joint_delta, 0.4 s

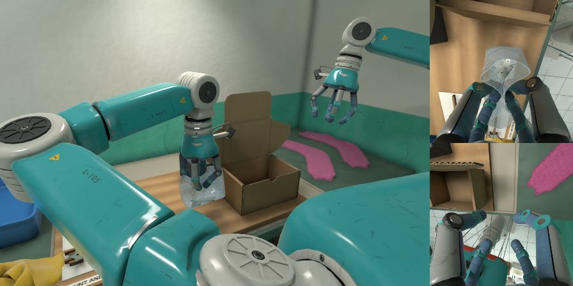R joints 111 56 -72 81 -59 95 0, 496 -155 222, -4 25 -97, -58 -79 -18, 54, tips 0 -37 123, 32 0 124, 0 30 123, -30 0 123. L joints 92 64 -62 109 -77 99 -49, 441 221 111, 0 0 -100, -44 -90 0, 8, tips 0 13 121, 5 0 121, 0 -8 122, -9 0 122. Torso joints 300. Base. Camera -68 334 415, 89 -26 -37, -28 -96 0

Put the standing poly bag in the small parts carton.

R498492504471502508473482t500510499i491500499m500492500r508500500 L600432475429527525509492t500496498i491500495m500512494r513500493 T501 B500500500
